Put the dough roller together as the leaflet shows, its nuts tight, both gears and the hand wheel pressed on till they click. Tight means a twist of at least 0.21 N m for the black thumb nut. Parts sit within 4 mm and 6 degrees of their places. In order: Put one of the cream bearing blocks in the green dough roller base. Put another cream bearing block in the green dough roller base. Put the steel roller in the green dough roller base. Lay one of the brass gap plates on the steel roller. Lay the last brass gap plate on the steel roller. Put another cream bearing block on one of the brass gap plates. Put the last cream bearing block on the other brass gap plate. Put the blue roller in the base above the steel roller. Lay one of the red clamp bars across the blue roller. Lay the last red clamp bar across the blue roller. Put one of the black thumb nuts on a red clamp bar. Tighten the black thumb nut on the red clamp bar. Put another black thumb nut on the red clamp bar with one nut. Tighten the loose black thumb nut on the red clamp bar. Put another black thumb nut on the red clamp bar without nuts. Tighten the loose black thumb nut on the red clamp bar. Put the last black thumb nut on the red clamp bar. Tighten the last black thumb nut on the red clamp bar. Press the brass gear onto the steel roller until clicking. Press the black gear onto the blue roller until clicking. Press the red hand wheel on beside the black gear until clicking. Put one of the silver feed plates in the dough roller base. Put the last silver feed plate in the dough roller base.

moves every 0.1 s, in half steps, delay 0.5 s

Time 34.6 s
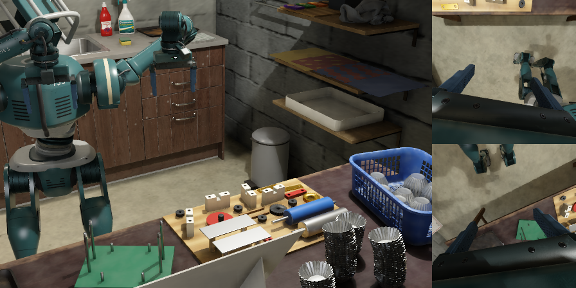C525 R386627583501600500596500529110e320602569 L467629629501600500404501471110e470598700

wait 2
B501502500
B502505501
B503509502
B503511502
B504513502
B505515502
B506518503
B507520504
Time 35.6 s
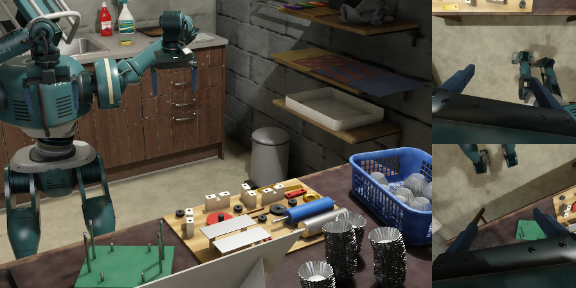C525 R388627583501600500596499529110e321602568 L468629629501600500404501471110e471598700

B508522504
B508524504
B509526504
B509528505
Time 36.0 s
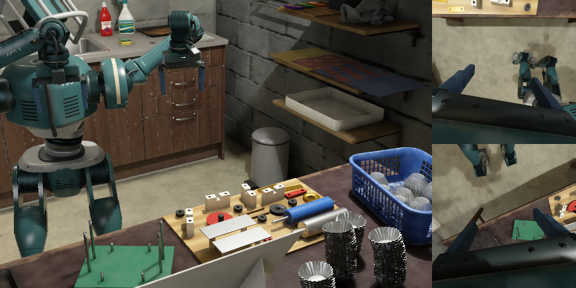C525 R395627583501600500596499530110e327602568 L475629630501600500404501471110e476598701

B510530505
B510532506
B511533506
B512535506
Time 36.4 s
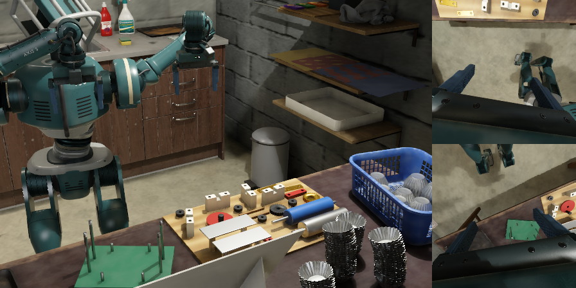C525 R406627583501600500595499531110e338602567 L486629631501600500405501469110e486598702

B512536506
B512537506
B513538507
B513539507
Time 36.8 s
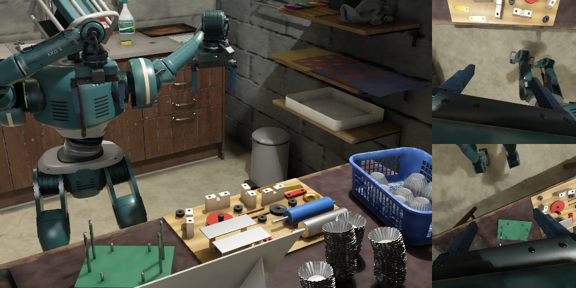C525 R424627583501600500595500533110e357602567 L502629633501600500405501468110e502598704

B513540507
B513540507
B514540507
B514541507
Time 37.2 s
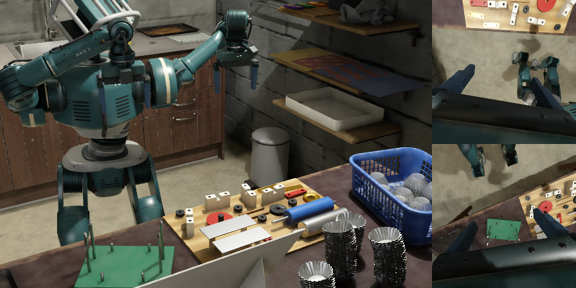C525 R440627584501600500594500534110e371602566 L517629635501600500406501466110e514598706

B514541507
B513541507
B513540507
B513539507
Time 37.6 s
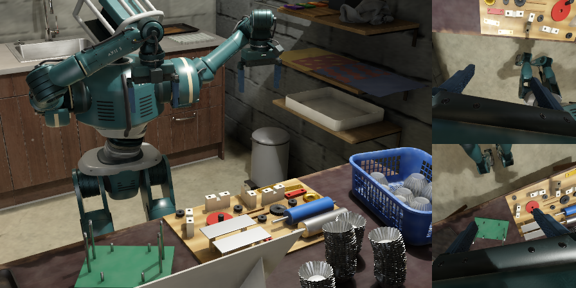C525 R462627586501600500593500536110e396602566 L538629638501600500407501464110e536598709

B513539507
B513539506
B512537506
B512536506
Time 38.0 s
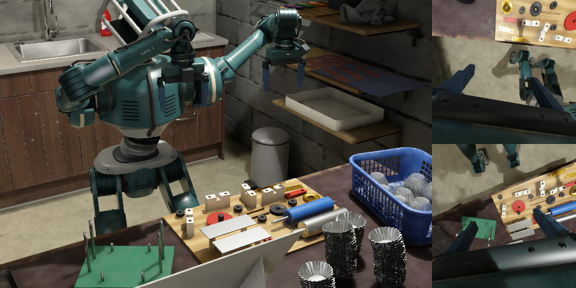C525 R482627587501600500592500538110e417602566 L557629642501600500408501462110e553598713

B511534506
B511533506
B511532506
B510530505
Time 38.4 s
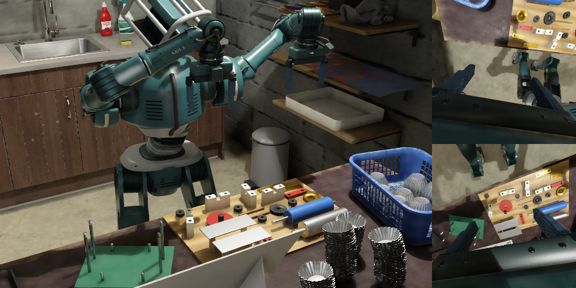C525 R499627589501600500592500540110e431602567 L573629645501600500408501460110e566598715

B509528505
B509526505
B508525504
B507522503
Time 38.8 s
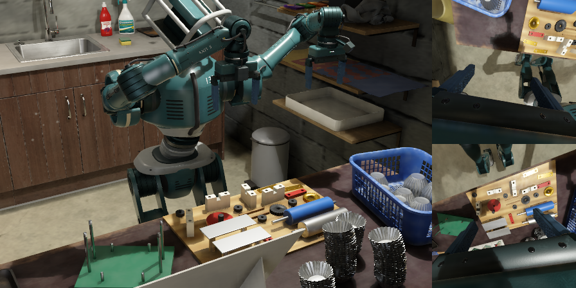C525 R516627591501600500591500542110e449602568 L589629648501600500409501459110e580598719

B507520503
B506517503
B505515503
B504512503
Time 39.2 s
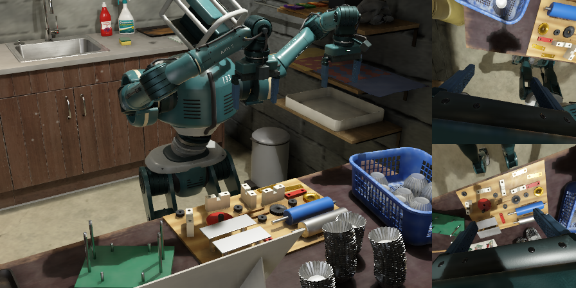C525 R529627593501600500590500543110e464602569 L602629651501600500410501457110e593598722

B503510502
B503508501
B502505501
hold
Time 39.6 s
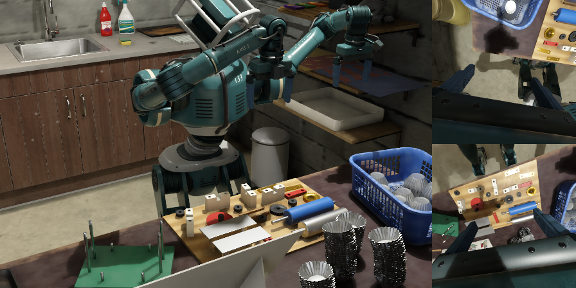C525 R539627594500600500590500544110e474602570 L611629653501600500410501457110e601598724

hold
hold
R502500500
R505500497497500496500
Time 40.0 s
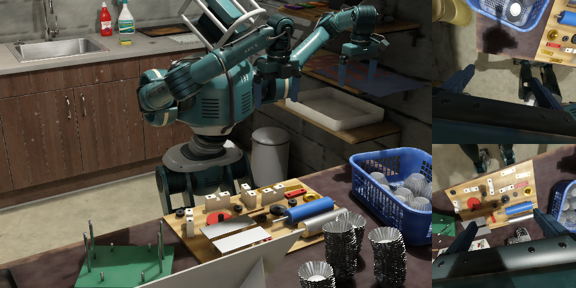C525 R544627595500600500590500544110e480602570 L615629654501600500410501456110e606598725

R511502492496500493500
R518502486493498487500
R527500480491498484500e492494500
R534498475487496478500e486488501
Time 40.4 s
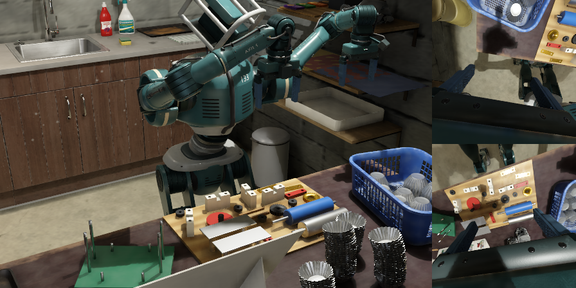C525 R543627595501600500590500544110e480602570 L615629654501600500410501456110e606598725

R541494469485494475500e484490499
R545490462480492469500e483492497
R550484455475490466500e479492496
R552476453471486465500e477490497
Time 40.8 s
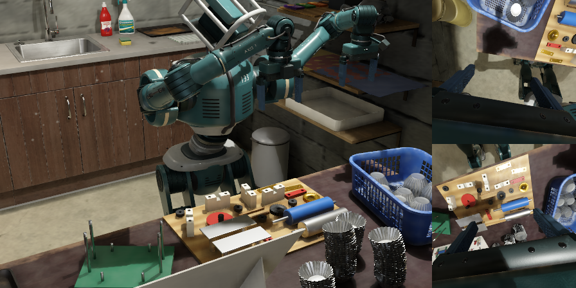C525 R546627593508600496589495545110e479602570 L615629654501600500410501456110e606598725

R555464448464482462500e475488497
R556452446459480459500e471488496
R555442448453476460500e469490496
R550430453445470460500e467488498
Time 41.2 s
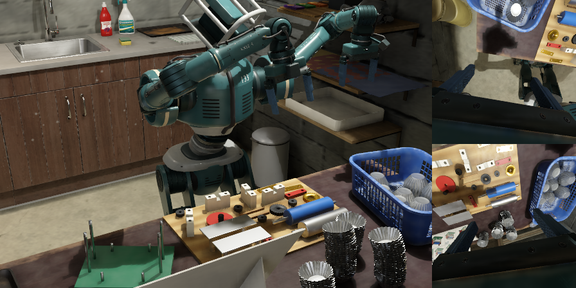C525 R556626586528595484585484551110e476600570 L615629654501600500410501456110e606598725

R545418462439466461500e463490497
R538410476434462464500e463488499
R531408492426460468500e463488499
R522408510421458471500e461490500
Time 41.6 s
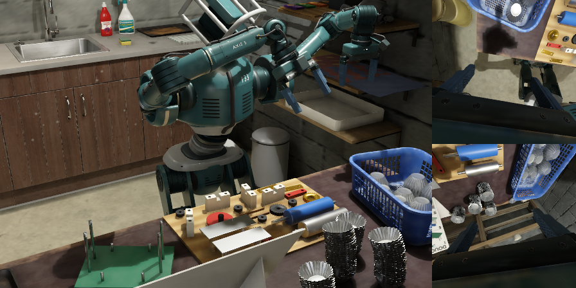C525 R567617575556576466571478567110e471598569 L615629654501600500410501456110e606598725

R512414528417456474500e459492500
R500426541416454478500e457496499
R490440553413454481500e456502495
R480458565409454484500e458506494
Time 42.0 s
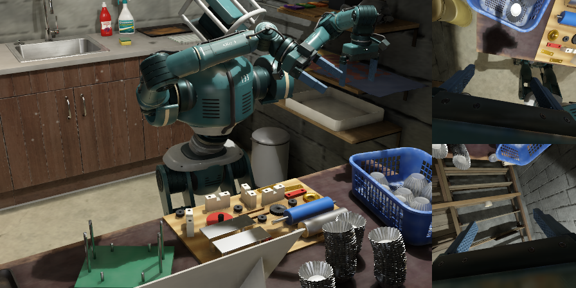C525 R577600568582539458546499589110e464595569 L615629654501600500410501456110e606598725

R470482573410454488500e458510494
R461508577407454492500e456510497
R453536579408454498500
R446564574409454502500
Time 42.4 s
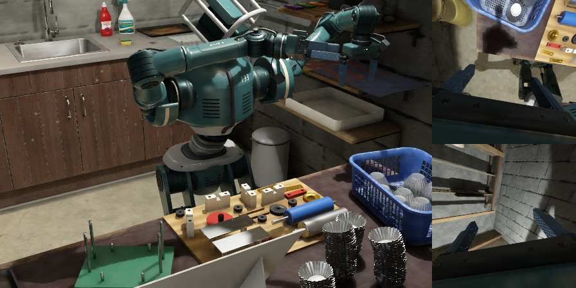C525 R578581577598497481518556581110e453594569 L615629654501600500410501456110e606598725

R437586564409454506500
R430604549410454510500e459510500
R423618532413456515500e460512502
R417628515418456521500e462512502
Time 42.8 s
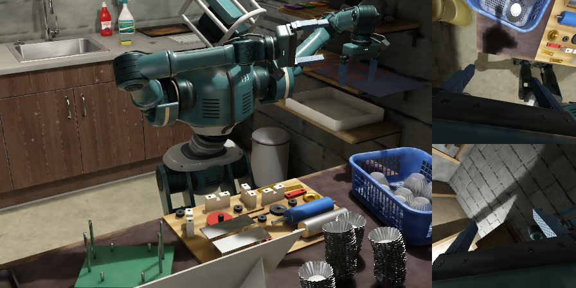C525 R571581591598490515504593537110e445595568 L615629654501600500410501456110e606598725

R411628495423458524500e464512503
R404626481427458525500
R403620466432462528500
R401610457437464531500e471510506
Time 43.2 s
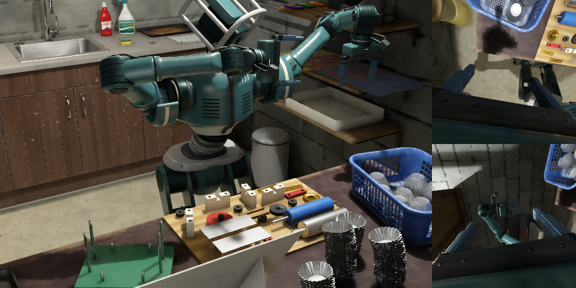C525 R557600603587516546498596471110e436597568 L615629655501600500410501456110e606598725

R402598448444466534500
R403586442450470535500
R405572442454472534500
R411556442460476533500e478510504
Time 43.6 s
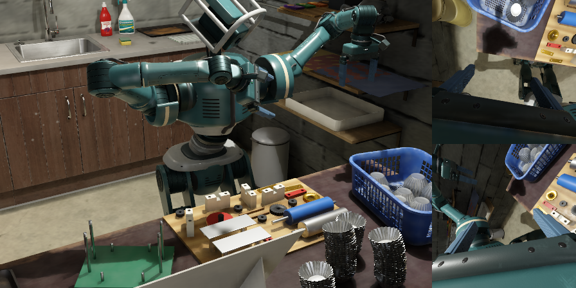C525 R537628602566557550501565424110e428600569 L615629654501600500410501456110e606598725

R420544445466480531500e482512502
R427536450469484529500e484508503
R434526456475486526500e487506505
R443518462480490522500
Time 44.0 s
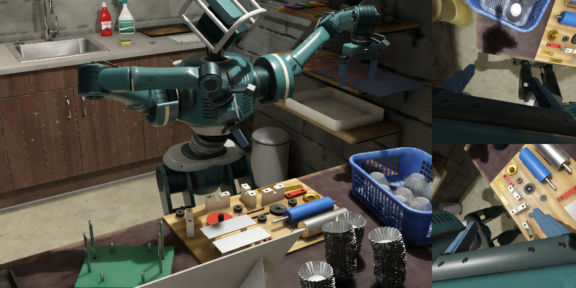C525 R516648590539586532511530405110e421602570 L615629654501600500410501456110e606598725

R455512468484492520500
R465508477487494515500
R474506483490496512500
R486502491495498507500
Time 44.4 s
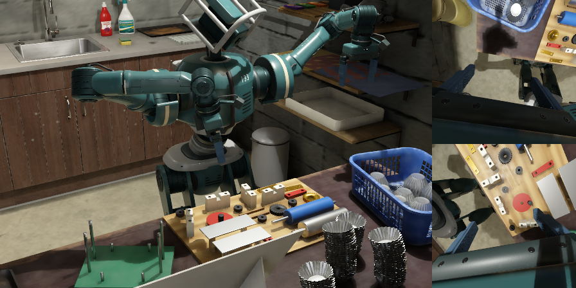C525 R499657578515598512521509403110e416604571 L615629654501600500410501456110e606598725

R495500497
hold
R500500500
hold
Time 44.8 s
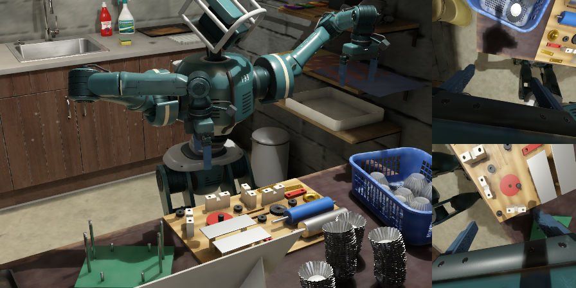C525 R489660572501600501527501404110e414605572 L615629654501600500410501456110e606598725

R500502500500500500479
R492528489500502500500 L502500500491500514500e498510511
R483560477500508500500 L504500501478500533500e503532524
R477592468500514500500 L507496503467500548500
R474612464500518500500 L509494502460500557500
R475608468500518500500 L511494502464500554500
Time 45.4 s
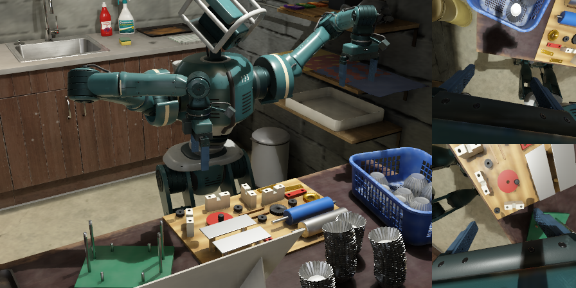C525 R488660571500600500527500404106e414605572 L615629654501600500410501456110e606598725

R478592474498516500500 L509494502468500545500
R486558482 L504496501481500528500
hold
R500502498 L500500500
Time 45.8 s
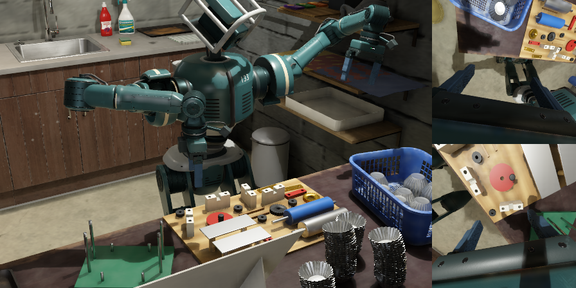C525 R485675566500600501520501402089e411611571 L616629655475595482414469459110e608605729

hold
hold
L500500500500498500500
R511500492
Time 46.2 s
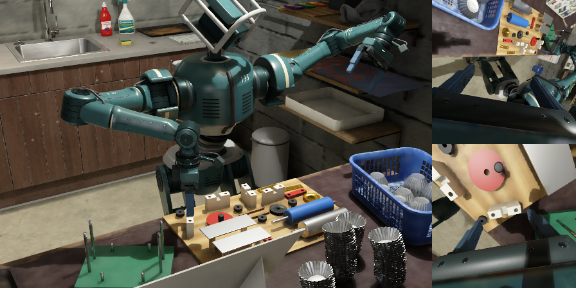C525 R481691562500600500511500401089e409620570 L617627655449579465427439468110e610616732

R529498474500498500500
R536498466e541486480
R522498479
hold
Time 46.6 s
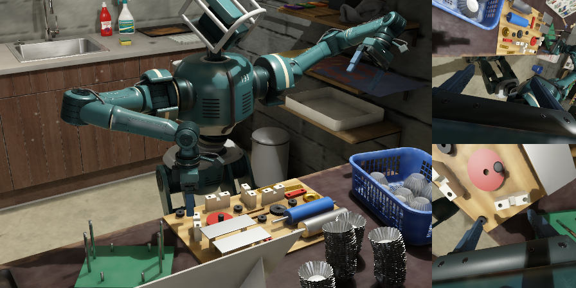C525 R481691562500600500511500401089e408620570 L617628655450579465427439468110e610616732

L498500502
hold
hold
R498528500
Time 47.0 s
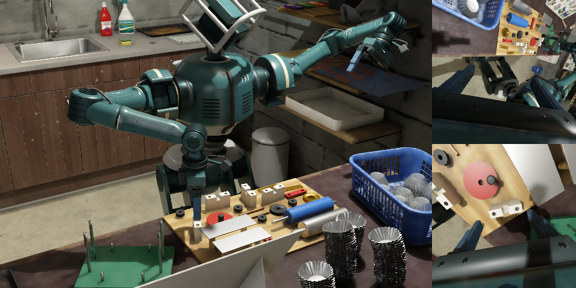C525 R487691556500600500512500401089e415618567 L618628655450579465428439467110e610616733

R498554500500498500500
R498554500
R500536500
R500518500
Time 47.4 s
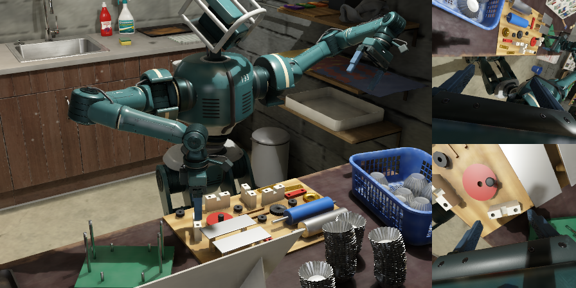C525 R487691557500600500512500401089e415618567 L617628655450579465428439468110e610616733

R500506500
hold
hold
R500500500500500500460
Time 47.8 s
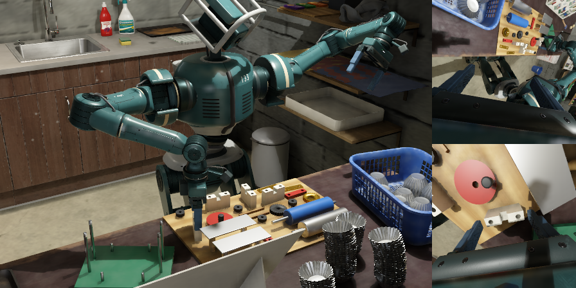C525 R486701557500600500513500401089e416622565 L617628655450579465427439468110e610616733

R500500500500500500460
R500500500500500500460
R500500500500500500460
R500500500500500500490
R500500500500500500490
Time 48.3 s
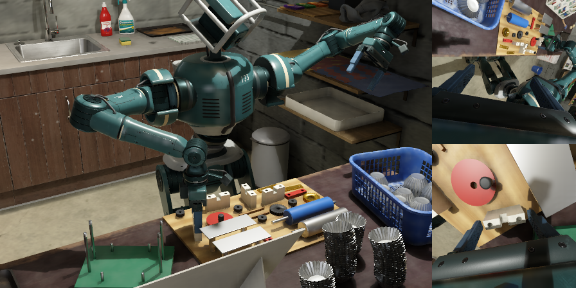C525 R486701557500600500513500401088e416622565 L617628655450579465427439468110e610616733

R500492500500500500490
R500476500
R500458500
R500444500e494474509
R500440500
R500444502
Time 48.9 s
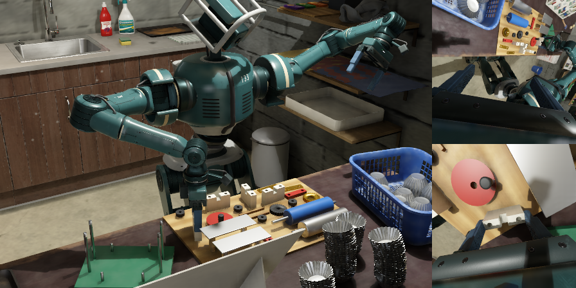C525 R486701557500600500513500401075e416622565 L617628655450579465427439468110e610616733

R500462500
R500482500
hold
hold
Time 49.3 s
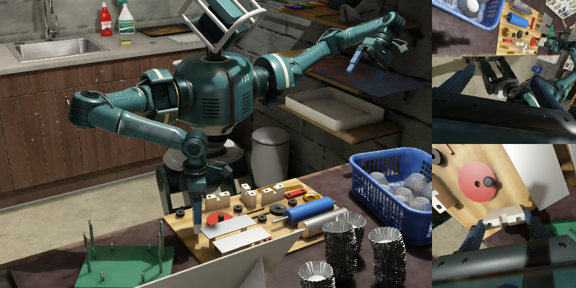C525 R486693556500600500513500401075e415619567 L617628655450579465427439468110e610616733

R489476478500502500500
R476450454500504500500
R465436427500508500500
R456434411500510500500
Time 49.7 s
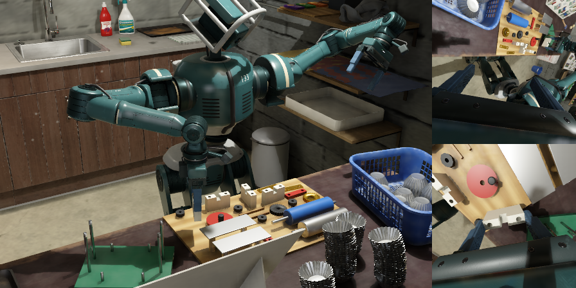C525 R486685557500600500513500401075e414616568 L617628655450579465427439468110e610616733

R452436404500510500500e494486509
R450442402500510500500
R450454404498510500500
R453470408498508500500
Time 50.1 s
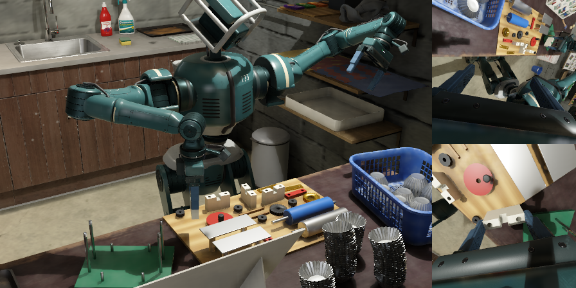C525 R484680552500600500512500401075e412616569 L617628655450579465428439468110e610616733

R466502431
R482528461498502502500
R493526483
hold
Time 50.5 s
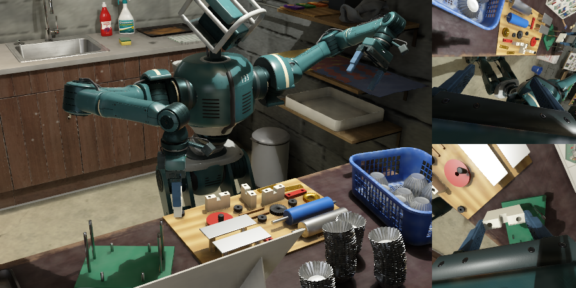C525 R474667532500600501504501400075e410613571 L617628655450579465427439468110e610616733

hold
hold
R496508501
R493514504
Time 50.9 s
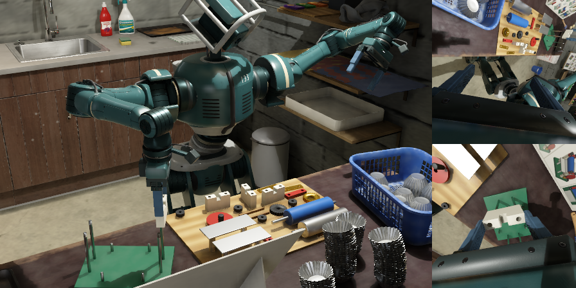C525 R466667517500600501500501400075e413615569 L617628655450579465427439467110e610616733

R495514503
R498512500
R500512500
R500510500
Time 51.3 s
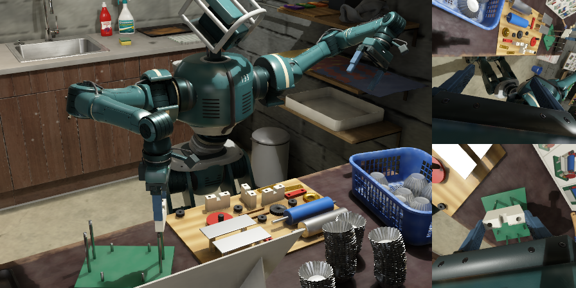C525 R466667517500600500500500400075e413615569 L617628655450579465427439468110e610616733

R500506500
hold
hold
hold
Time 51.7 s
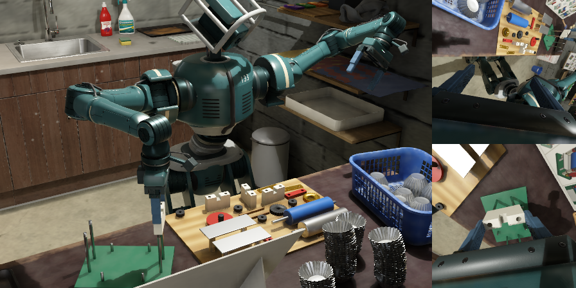C525 R465670517500600500500500400075e412616569 L617628655450579465427439468110e610616733

R500530500
R500562500e499514496
R500580500e501520494
R502580500500500498500e501524494
